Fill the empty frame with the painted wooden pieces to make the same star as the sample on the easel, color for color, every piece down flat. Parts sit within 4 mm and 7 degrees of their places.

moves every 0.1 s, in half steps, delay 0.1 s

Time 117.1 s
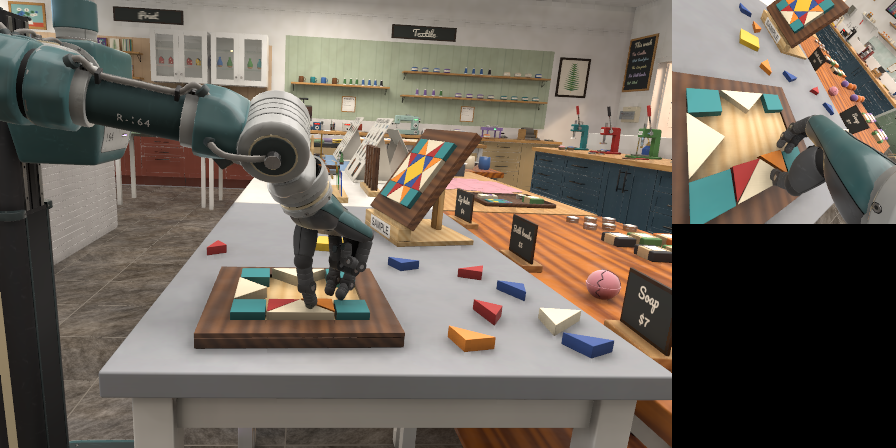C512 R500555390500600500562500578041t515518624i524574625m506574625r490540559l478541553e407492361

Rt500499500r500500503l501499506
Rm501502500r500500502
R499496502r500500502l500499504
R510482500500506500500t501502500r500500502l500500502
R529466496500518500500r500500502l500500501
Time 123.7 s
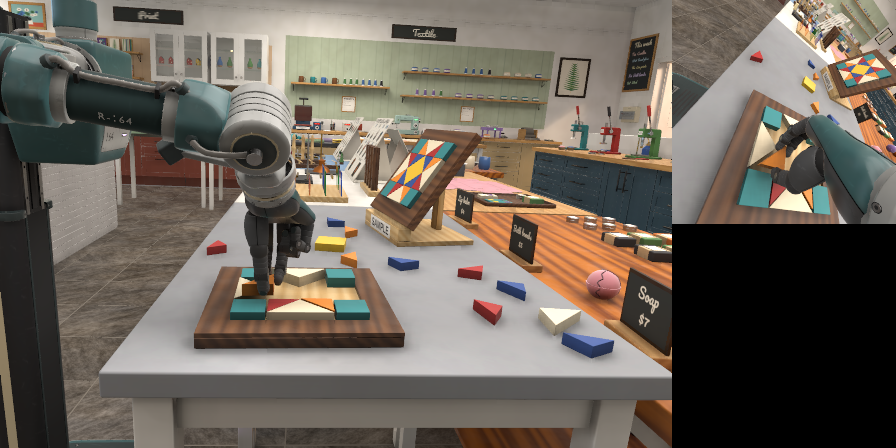C512 R481554396500600500513500599023t515526624i524565626m506563625r490542556l478542551e403492360

R490502498
R491498496
R493498495
hold
hold
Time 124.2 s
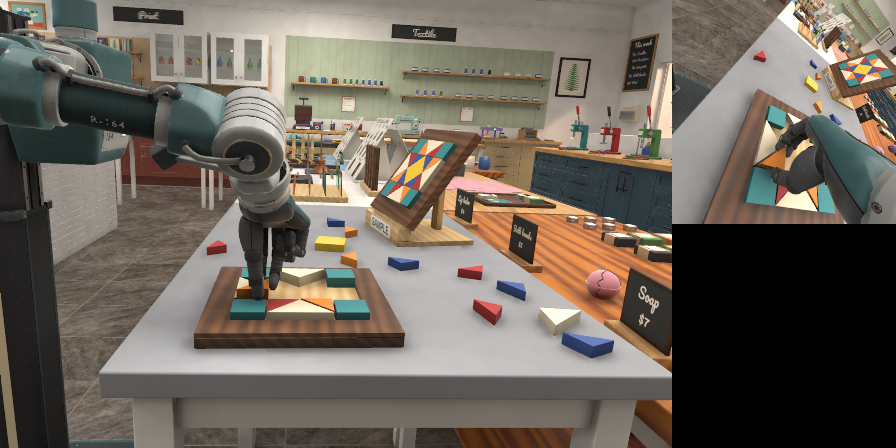C512 R480555395500600500513500599023t515526624i524565626m506563625r490542556l478542551e401492360

hold
Rt500505499i499496499m500499499
Rt500499500i500499500m500499500
R497498500i500501500m500501500
Rt500499500i500502500m500502500
Rt500498500i500503500m500503500
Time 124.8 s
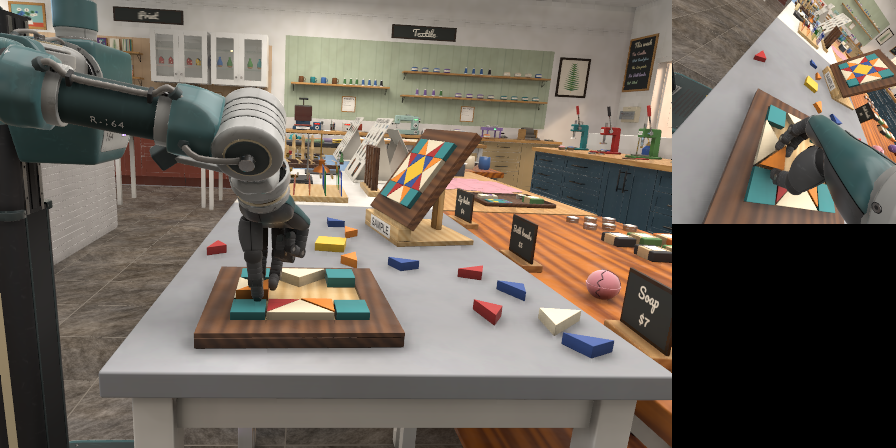C512 R479555395500600500513500599026t515524624i525567626m505564625r490542556l478542551e401492360

Rt500497500i500503500m500504500
Rt500492500i499510499m500512500r500500503l500499503
Rt500492500i499510500m501512501r500499504
Rt500495500i499508500r500497504l501498506
Ri500503500r500499505l500499503
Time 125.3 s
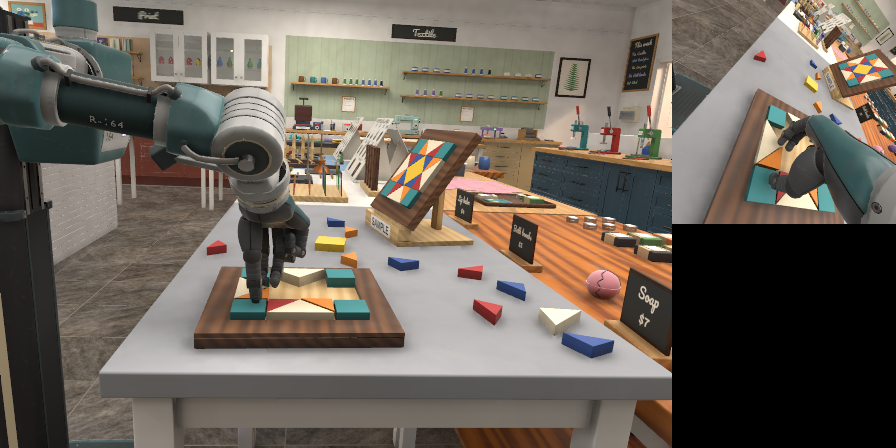C512 R479555395500600500513500599047t514516624i524578626m506577626r490540560l479540555e401492360

Rm500501500
Rr500500504l500500502
R508488503500496500500r500500502
R525470506500486500500r500500502
R558466508500466500500l500500502e583496524
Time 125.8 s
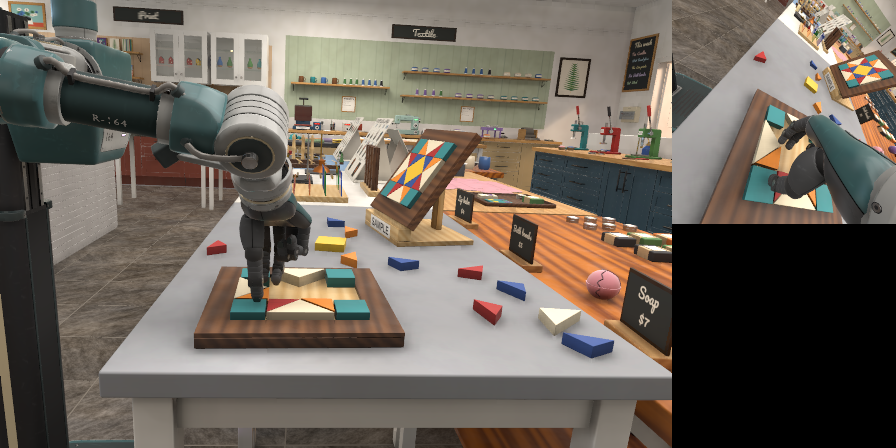C512 R483551395500600501506499600047t515516624i524578625m506578626r490540565l478540558e404492360

R595478510498446499500r500500501e642498552
R610490513498438499500e659500576
R594496512500444500500l501499501e639504584
R560496508500460500500
R525498503
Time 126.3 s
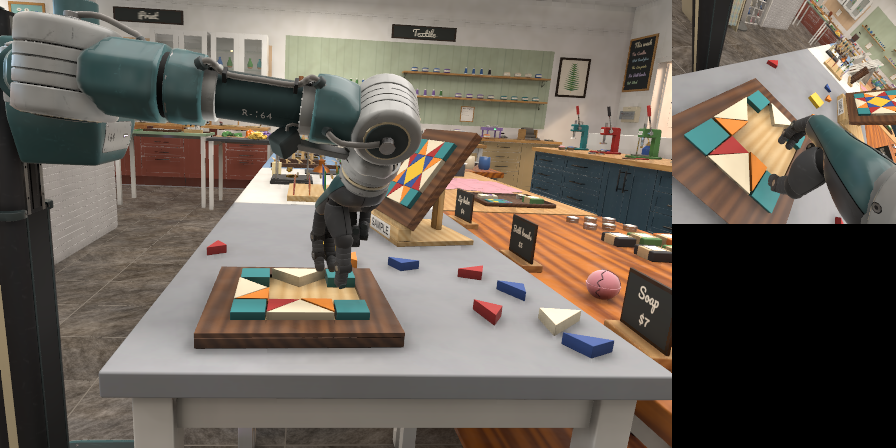C512 R506549397500600501463499593047t515516624i524578625m506578626r490540566l479539560e437492377

hold
R496500499498500499500
hold
R499498504 B501499501
B504494505
